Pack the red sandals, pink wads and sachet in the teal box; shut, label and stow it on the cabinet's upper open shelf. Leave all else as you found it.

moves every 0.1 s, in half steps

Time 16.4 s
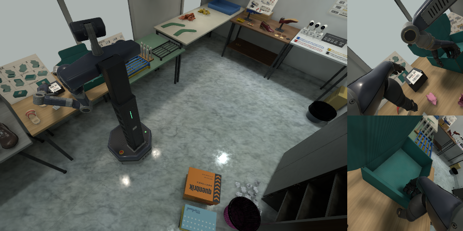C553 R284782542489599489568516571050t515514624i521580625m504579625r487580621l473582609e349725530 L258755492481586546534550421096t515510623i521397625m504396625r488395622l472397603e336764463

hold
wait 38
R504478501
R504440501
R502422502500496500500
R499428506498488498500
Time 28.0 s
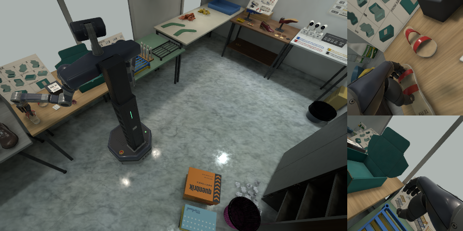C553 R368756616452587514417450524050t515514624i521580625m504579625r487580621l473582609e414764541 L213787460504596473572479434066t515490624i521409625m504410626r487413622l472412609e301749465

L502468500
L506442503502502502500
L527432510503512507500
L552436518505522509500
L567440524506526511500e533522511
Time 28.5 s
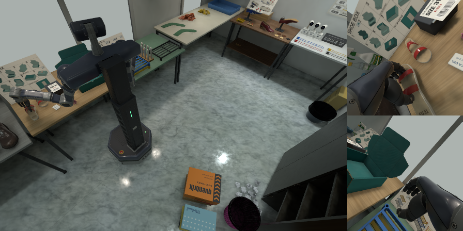C553 R368756616452587514417450524050t515514624i521580625m504579625r487580621l473582609e414764541 L220772463495597476565485426066t515490624i521409625m504410626r488413622l472412609e303750466

L570440529506530511500
L569444537506532513500
L569448541506532513500
L568454545504532511500
L566460555504532511500
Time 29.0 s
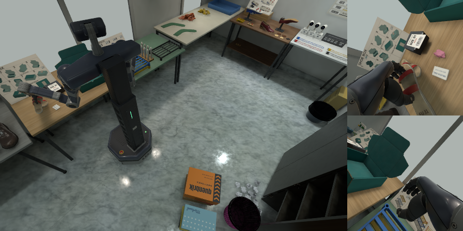C553 R368756616452587514417450524050t515514624i521580625m504579625r487580621l473582609e414764541 L238758475477596485541496409066t515490624i521409625m504410626r488413622l472412609e312756467

L565470563502532510500
L564480570500532510500
L561484576500532512500
L559486578500530512500
L562488582500530512500t501485499
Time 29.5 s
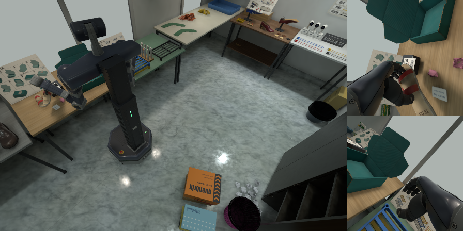C553 R369756616452587514417450524050t515514624i521580625m504579625r487580621l473582609e414764541 L255753496463593495513500401066t515490624i521409625m504410626r488413622l472412609e323760468

L566488587498530512500
L564488583498530510500
L561490576498530510500
L559496576497530508500
L559502580495530503500
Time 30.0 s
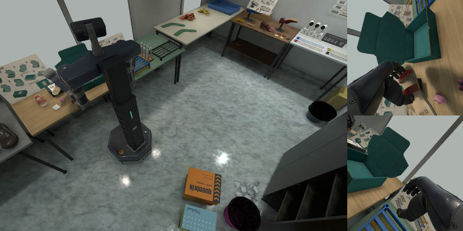C553 R369756616452587514417450524050t515514624i521580625m504579625r487580621l473582609e414764541 L272751519454589504484496401065t515490624i521409625m504410626r488413622l472412609e329762468

L552502583496528501500
L546502586494526501500
L541502589490526498500
L539506591489526494500
L536510593489524492500e482476554
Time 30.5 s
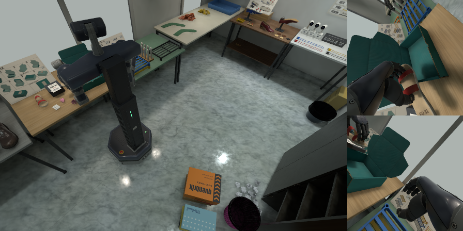C553 R369756616452587514417450524050t515514624i521580625m504579625r487580621l473582609e414764541 L284753545458590507459488410065t515490624i521409625m504410626r488413622l472412609e325758477

L534512592489522490500
L532510592487522490500
L533510590487524490500
L534512592487524490500
L534514594485522490500
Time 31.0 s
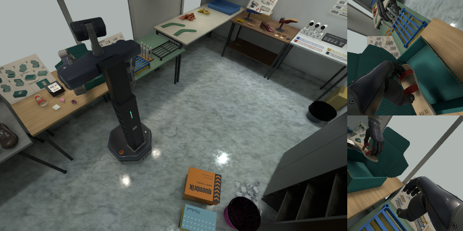C553 R369756616452587514417450525050t515514624i521580625m504579625r487580621l473582609e414764541 L294757571468595502439481423065t515490624i521409625m504410626r488413622l472412609e319748494

L536514593487522490500
L538514583489522490500
L525508548493514493500
hold
hold
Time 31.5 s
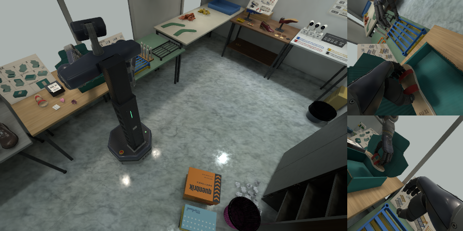C553 R369756616452587514417450525050t515514624i521580625m504579625r487580621l473582609e414764541 L301760586473596498429479433065t515490624i521409625m504410626r488413622l472412609e318736507

hold
hold
hold
hold
L498498498
hold
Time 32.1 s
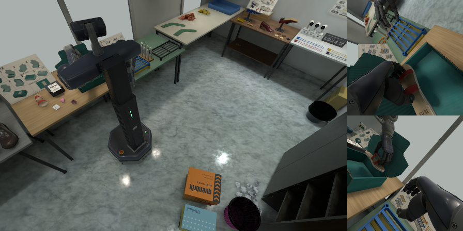C553 R369756616452587514417450525050t515514624i521580625m504579625r487580621l473582609e414764541 L300760585474596498429479433065t515490624i521409625m504410626r488413622l472412609e318736507

L499498496
hold
hold
L501528494
L501560492
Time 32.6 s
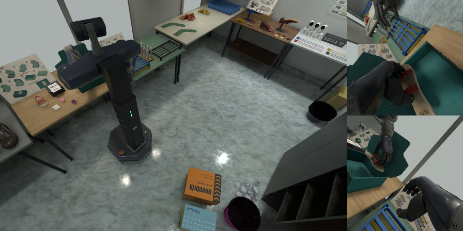C553 R369756616452587514417450524050t515514624i521580625m504579625r487580621l473582609e414764541 L300762585474596498429479433065t515490624i521409625m504410626r488413622l472412609e318737506

L499572494
L497566495
L495562493
L493558493502498502500
L495546495
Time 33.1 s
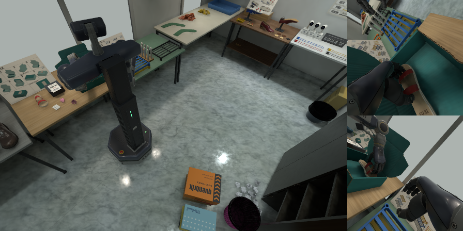C553 R369756616452587514417450524050t515514624i521580625m504579625r487580621l473582609e414764541 L299781584473596498429479432065t515490624i521409625m504410626r488413622l472412609e320743501

L499534496
L501518496
hold
hold
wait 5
Lt500493500i500504501m500502500
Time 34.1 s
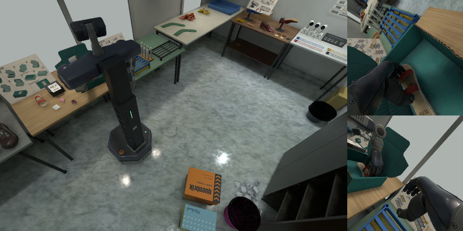C553 R369756616452587514417450524050t515514624i521580625m504579625r487580621l473582609e414764541 L299786584473596498430479432065t515490624i521409625m504410626r488413622l472412609e320744500

Lt501500500i500501500m500501500
Lt500502500i500499500m500499500r500498500l500498500
Lt500502500i500497500m500497500r500497500l500497499
Lt499503500i500496500m500496500r500495500l500497499
Lt499510500i500494500m500493500r500492500l500493497
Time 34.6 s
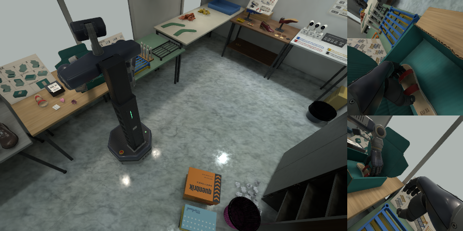C553 R369756616452587514417450524050t515514624i521580625m504579625r487580621l473582609e414764541 L299786584473596498430479432072t516493625i521405625m504407626r488410622l472410609e320744500

Li500498500m500497500l500494498
Li500501500
L503478496
L502444498
L499424496
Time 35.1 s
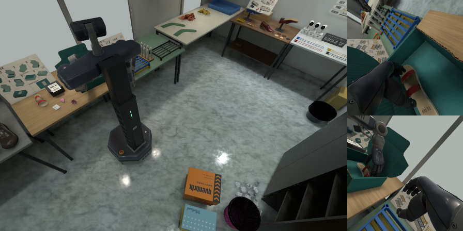C553 R369756616452587514417450525050t515514624i521580625m504579625r487580621l473582609e414764541 L299780584473596499430479432084t515503624i521404625m504404626r488404622l472404606e320743501

L494426487500496498500
L482442469500490498500
L470460443502482500500
L459472423502474500500
L454480414502472500500e504532460
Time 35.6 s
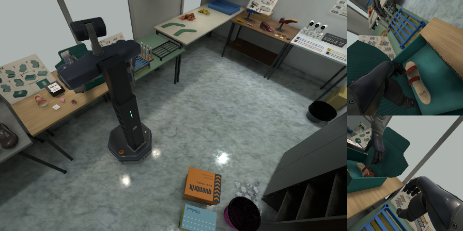C553 R369756616452587514417450524050t515514624i521580625m504579625r487580621l473582609e414764541 L293766573473596497439480423084t515503624i521404625m504404626r488404622l472404606e318746496

L455482410502472500500
L461484411502472498500
L461484413502472498500
L456486416502470500500
L451490422502470500500
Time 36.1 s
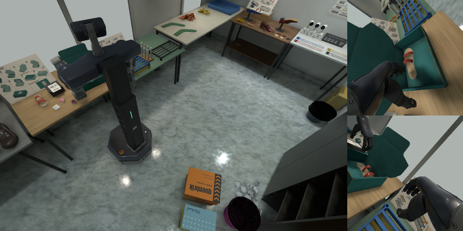C553 R369756616452587514417450524050t515514624i521580625m504579625r487580621l473582609e414764541 L281762549475597493462484409084t515503624i521404625m504404626r488404622l472404606e320753485

L448494427502470500500
L446496433502470500500
L445498437502468500500
L442502441502468500500
L437506446502468500500
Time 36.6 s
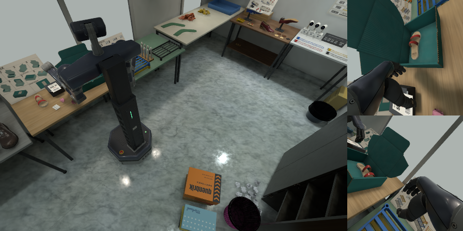C553 R369756616452587514417450524050t515514624i521580625m504579625r487580621l473582609e414764541 L265761531478597488491486401084t515503624i521404625m504404626r488404622l472404606e319756479

L435506450502466500500
L436506454504466501500
L434508456504466501500
L434510456504468501500
L434510457504466501500
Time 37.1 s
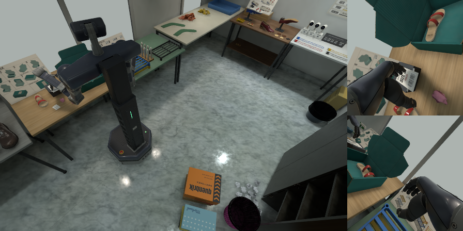C553 R369756616452587514417450524050t515514624i521580625m504579625r487580621l473582609e414764541 L246764518483597485523489403084t515503624i521404625m504404626r488404622l472404606e315755477

L433512459504466503500
L434512457502466502500
L434510457502466500500e481486507
L432508457504466501500
L433508459504468503500
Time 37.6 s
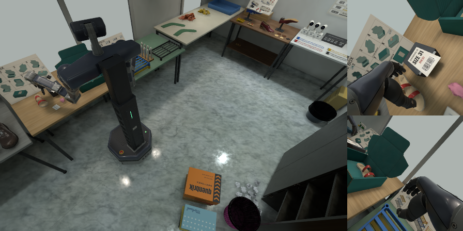C553 R369756616452587514417450524050t515514624i521580625m504579625r487580621l473582609e414764541 L227767506489598483554492416084t515503624i521404625m504404626r488404622l472404606e309751477

L434508457504466503500
L436510456504466501500
L455508465504474501500
L480502485502488502500
hold
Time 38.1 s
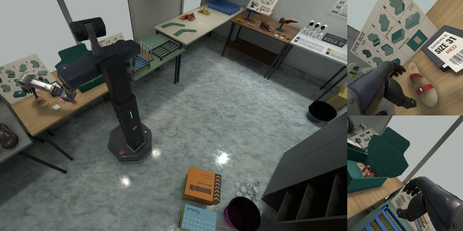C553 R368756616452587514417450524050t515514624i521580625m504579625r487580621l473582609e414764541 L213770497493598484573495432084t515503624i521404625m504404626r488404622l472404606e304748477

hold
hold
hold
hold
hold
L504500501
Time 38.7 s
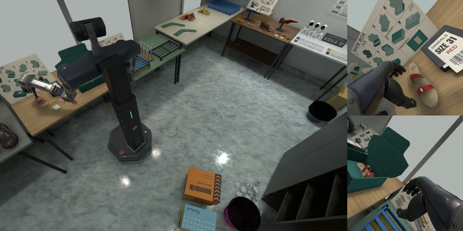C553 R368756616452587514417450524050t515514624i521580625m504579625r487580621l473582609e414764541 L213769498492598484573495432084t515503624i521404625m504404626r488404622l472404606e304748477

hold
hold
hold
L502528502500502500500t500508499i500492499m500492499r500492500l500493496
L503556509500504500500
L504564511500504500500r500494500
